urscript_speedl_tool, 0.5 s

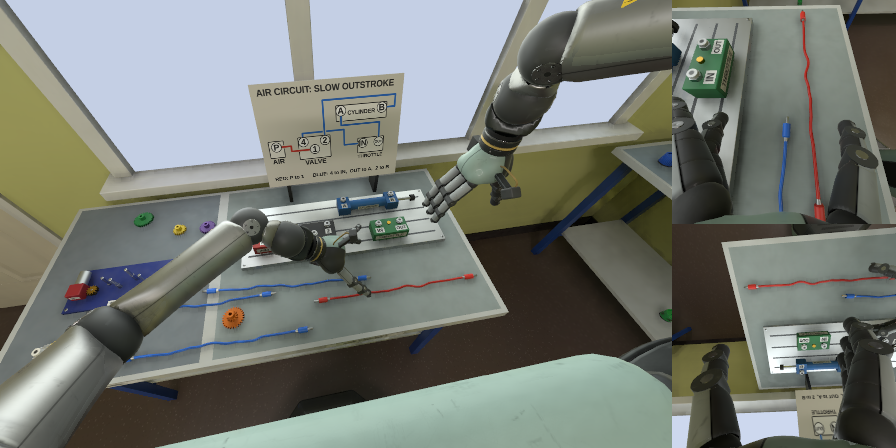R 276 430 393, 0 100 0, -98 0 -18, 126, tips 0 -75 145, 23 74 147, 0 74 147, -23 74 147. L 65 620 352, 72 68 13, 11 7 -99, 126, tips 0 75 145, 23 -102 129, 0 -73 147, -23 -102 129. Base. Camera 699, 0 79 62, 100 0 0

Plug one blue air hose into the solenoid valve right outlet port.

speedl(in_tool([0.000, 0.000, 0.000, 0.00, 0.00, 0.00]), a=5) # right
rq_move(0) # right
set_thumb([0.000, 0.000, 0.000]) # right
set_index([0.000, 0.000, 0.000]) # right
set_middle([0.000, 0.000, 0.000]) # right
set_ring([0.000, 0.000, 0.000]) # right
speedl(in_tool([-0.018, 0.005, 0.018, 0.06, -0.03, 0.09]), a=5) # left
rq_move(60) # left
set_thumb([0.000, -0.028, 0.001]) # left
set_index([0.000, 0.000, 0.000]) # left
set_middle([0.000, 0.034, 0.001]) # left
set_ring([0.000, 0.000, 0.000]) # left
set_base([0.000, 0.000, 0.000])
